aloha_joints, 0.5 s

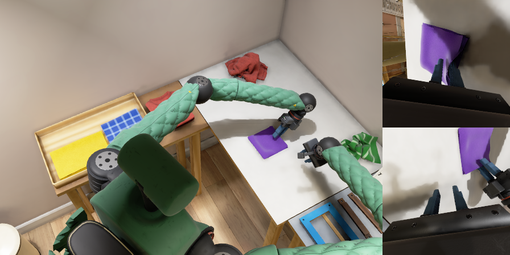R joints 94 47 -113 106 92 -45 -103, 780 -150 97, 15 40 -91, 32 85 42, 30. L joints 80 11 -102 58 -74 107 -63, 837 27 27, -58 22 -79, 74 -27 -62, 16. Torso joints 702. Base. Camera -187 -426 1620, 41 40 -82, 67 -74 -4
[1.393, 0.196, -1.780, 1.008, -1.297, 1.860, -1.094, 0.14, 1.641, 0.821, -1.966, 1.854, 1.610, -0.793, -1.804, 0.27, 0.702, 0.000, 0.000, 0.000]

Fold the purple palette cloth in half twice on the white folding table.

[1.401, 0.185, -1.776, 0.986, -1.295, 1.872, -1.104, 0.12, 1.640, 0.821, -1.965, 1.854, 1.610, -0.793, -1.804, 0.27, 0.702, 0.000, 0.000, 0.000]
